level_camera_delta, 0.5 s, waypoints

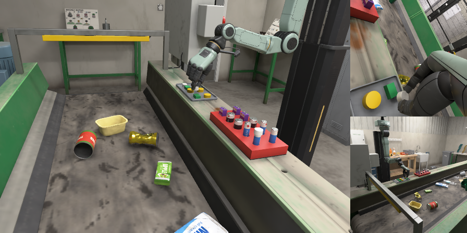R 107 333 1080, -22 97 14, -63 -4 -77, 9, tips 20 35 149, 22 72 151, 8 54 76, -13 52 67. Base. Camera 590, 2 41 91, 100 -5 0

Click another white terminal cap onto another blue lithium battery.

R524469416497493497491t502512497i501490497m500500500r500500500 B500500500
